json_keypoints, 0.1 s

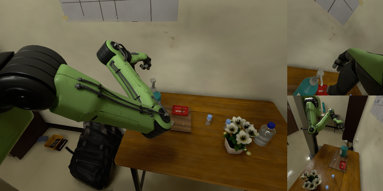R 438 -382 365, 20 -25 -95, 64 -70 32, 50, tips 14 14 125, 23 79 126, 6 79 125, -10 40 66. Base. Camera -200 -377 729, 78 0 -62, -6 -100 -6
{"arm": {"points": [413.6, -351.6, 478.9, 415.7, -357.4, 354.0, 460.5, -406.4, 376.7], "thumb": [14.5, 14.0, 124.6], "index": [23.4, 79.5, 125.7], "middle": [5.9, 78.8, 125.1], "ring": [-9.8, 40.1, 65.8]}, "base": [0.0, 0.0, 0.000]}

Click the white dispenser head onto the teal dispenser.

{"done": true}
